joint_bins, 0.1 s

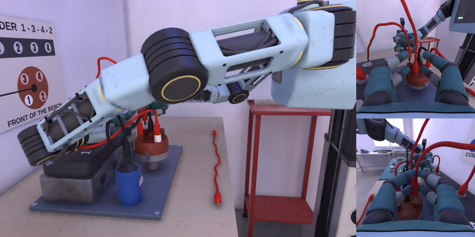R joints 37 26 -49 88 -54 46 -171, 493 73 195, 5 100 -1, 100 -5 0, 3, tips 18 -8 132, 19 12 132, -19 13 131, -19 -14 130. L joints 86 33 -133 42 -156 -106 -33, 505 180 191, -34 -94 -1, -94 34 0, 26, tips 19 21 131, 19 -21 131, -19 -21 131, -19 21 131. Torso joints 708. Base. Camera 201 746 366, 26 -93 -28, -96 -26 -2

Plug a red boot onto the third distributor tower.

128 129 128 129 127 126 129 0 128 128 128 128 128 128 128 128 128 128 128 128 128 128 128 128 128 128 128 58 128 128 128 128 128 128 128 128 128 128 128 128 128 128 128 128
